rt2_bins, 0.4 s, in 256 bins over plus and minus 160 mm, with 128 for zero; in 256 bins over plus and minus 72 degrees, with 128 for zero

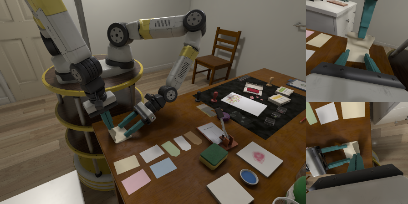R 459 -73 68, -2 17 -99, 8 -98 -17, 2. L 459 -14 17, 1 -89 -46, -100 -1 0, 56. Camera 996 -189 527, -72 43 -55, 51 86 1

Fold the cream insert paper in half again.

0 126 152 124 99 125 129 255 128 128 128 128 128 128 125
